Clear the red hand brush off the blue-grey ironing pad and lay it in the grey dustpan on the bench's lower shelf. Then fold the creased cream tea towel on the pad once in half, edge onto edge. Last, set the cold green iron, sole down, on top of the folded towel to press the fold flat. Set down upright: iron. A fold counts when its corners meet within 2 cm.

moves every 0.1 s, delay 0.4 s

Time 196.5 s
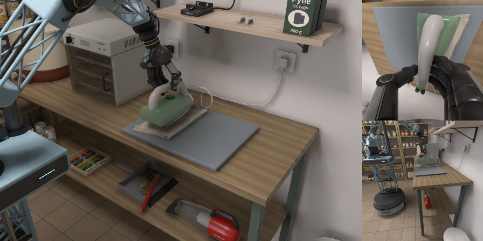C530 R488647571533594495423530556021t500479675i530520678m500523678r470525678e433533474

R499503500
R499499499
hold
hold
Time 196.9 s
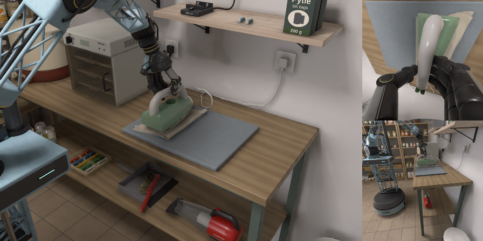C530 R488652571535594499422530555021t500479675i530520678m500523678r470524678e433534474

hold
hold
R499498500
R499500500
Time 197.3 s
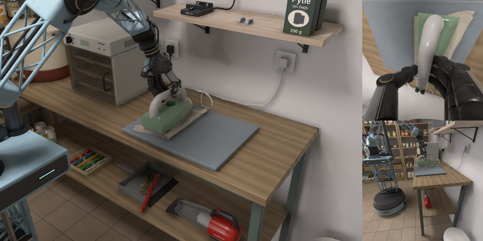C530 R488654571534594499422529555021t500479675i530520678m500523678r470524678e434534474

R499501499
R499501499
R499500499
R499500500
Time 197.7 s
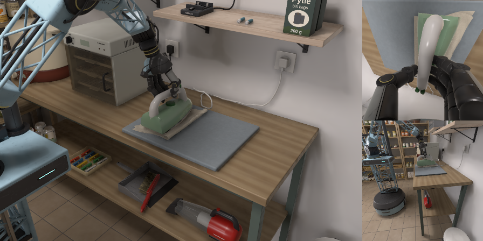C530 R488655571534594500422529555021t500479675i530520678m500523678r470524678e434535474

R498501500
R498502500
R498504500
R499496499
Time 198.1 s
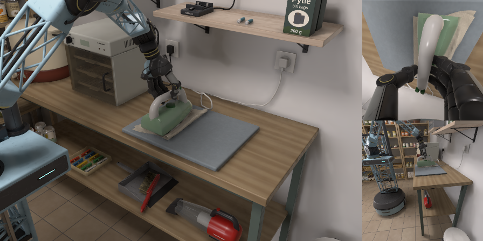C530 R488657571534594500421529555021t500479675i530520678m500523678r470524678e435535474

hold
Rt500515495i500495498
hold
hold
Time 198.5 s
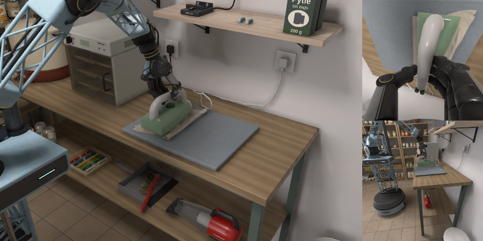C530 R488657571534594500421529555019t500479675i530517677m500521678r470523677e435536475

R499495500
R499497500
R499499500
R499500499
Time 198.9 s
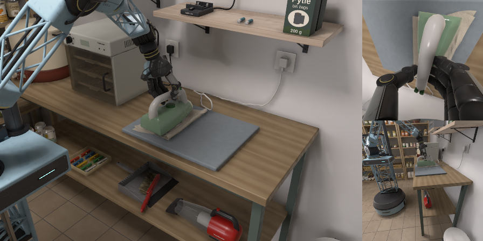C530 R488657571534594500421529555019t500480675i530518677m500521678r470523677e435535474

R499499499500500500500
R499499500
hold
hold
R499496500
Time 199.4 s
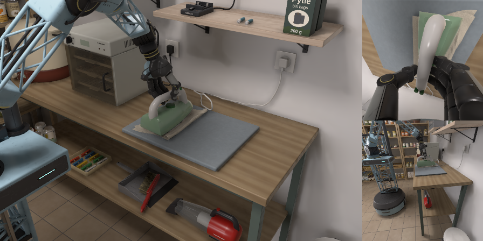C530 R488657571534594500422529555018t500480675i530518677m500521678r470523677e435535475

hold
hold
hold
hold
hold
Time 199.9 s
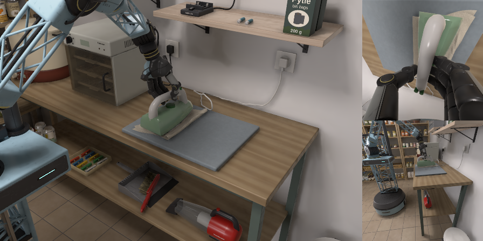C530 R488657571534594500422529555019t500480675i530518677m500521678r470523677e435535475

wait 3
R499499499t500508497i500497499m500494498r500494498
Rt500500499i500499500m500499500r500499500
Rt500499500i500501500m500501500r500501500
R499499500i500501500
Rt500500499i500502500m500501500r500501500
Rt500499500m500501500r500501500
Rt500495500i500506500m500505500r500505500
Rt500490500i500510500m500508499r500509500
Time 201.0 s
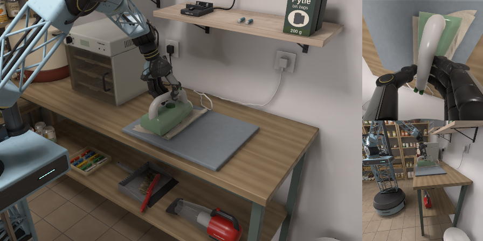C530 R488657571534594500422529555022t500477675i530519677m500523678r470524677e435535475

Rt500485500i500513501m500511500r500512501
Rt500486500i500514501m500511500r500513501
Rt500489500i500511500m500510500r500511500
Rt500494500m500506500r500506500
Rr500502500
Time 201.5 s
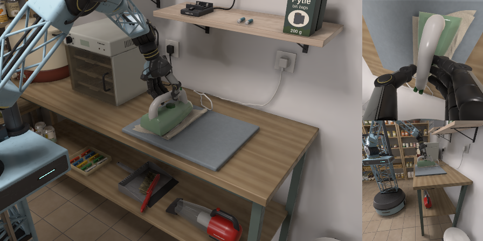C530 R488657571534594500422529555031t500473675i530524677m500527678r470528677e435535475

Rr500499500
Rr500498500
hold
hold
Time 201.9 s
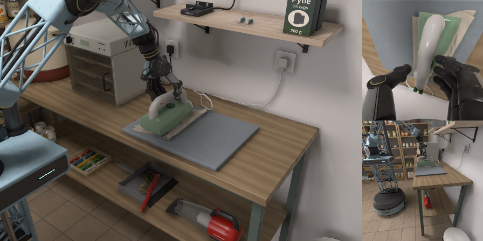C530 R488657571534594500422529555056t500459676i530538678m500539678r470541678e435535475

hold
hold
R501500500
R501500500500500499500
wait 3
R495488499
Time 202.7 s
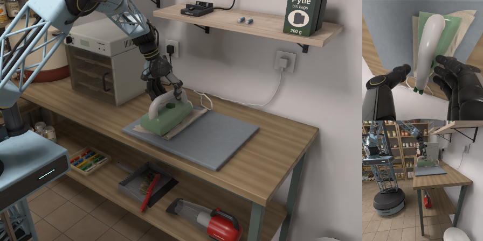C530 R488657571534594500422529555057t500458676i530539678m500539678r470540678e435535475

R489475500
R481462499
R475458499
R468463497
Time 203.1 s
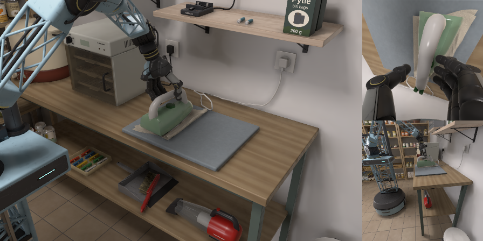C530 R488657571535594500422529555057t500458676i530539678m500539678r470540678e435535475

R461471497
R462480497
R466485497
R472490497
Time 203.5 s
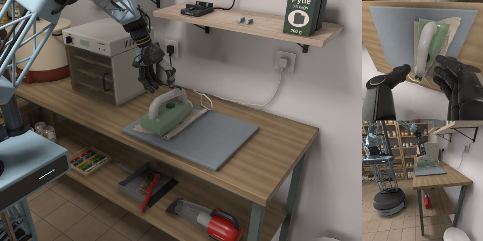C530 R480642571535594500422529555057t500458676i530539678m500539678r470540678e427528471

R479492498
R488495499
hold
hold
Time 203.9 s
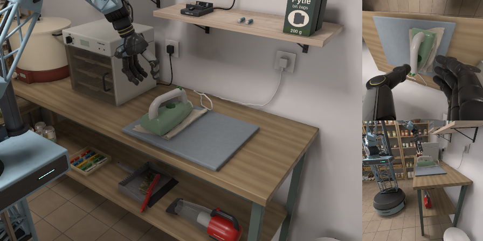C530 R465634570535594500422530555057t500458676i530539678m500539678r470540678e416520468

hold
hold
hold
hold
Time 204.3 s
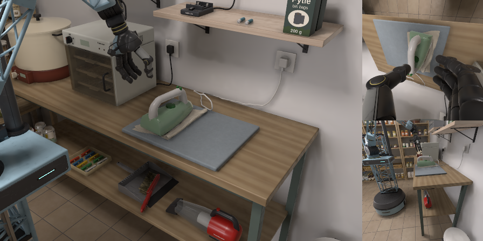C530 R461632569535594500422530555057t500458676i530539678m500539678r470540678e413518467

hold
hold
hold
hold
R499500500
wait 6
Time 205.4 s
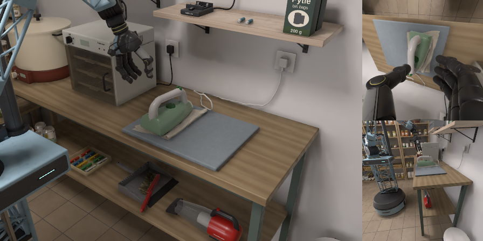C530 R460632570535594500422529555057t500458676i530539678m500539678r470540678e413518467

hold
hold
hold
hold
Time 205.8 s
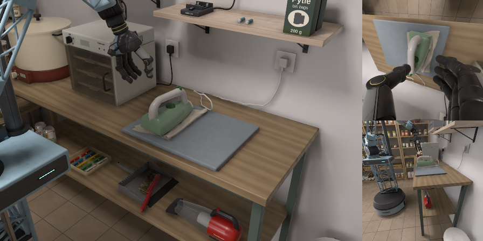C530 R460632570535594500422529555057t500458676i530539678m500539678r470540678e413518467

done
